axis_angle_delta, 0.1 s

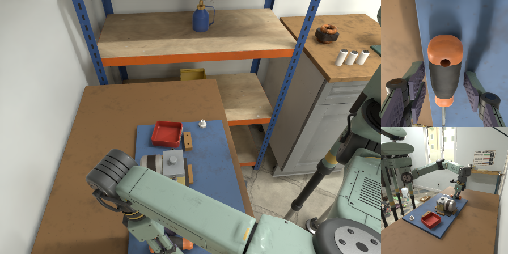R 710 41 41, -31 23 -92, -14 -97 -19, 46. Camera 710 239 632, -16 -67 -73, -97 23 0

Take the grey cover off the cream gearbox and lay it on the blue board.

position: 0.0 -0.6 2.5; rotation: -0.23 -0.97 -0.01 0.5; gripper: 3.6
